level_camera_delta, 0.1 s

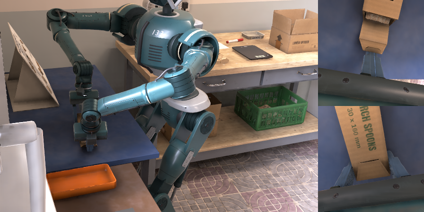R -246 863 1571, 6 97 -25, -97 0 -24, 61. L -197 858 1363, -9 92 38, 97 0 23, 0. Base. Camera 888, 3 44 90, 100 -6 0

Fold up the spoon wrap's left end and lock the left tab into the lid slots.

R500500500500500500492 L496485516504500500500 B500500500
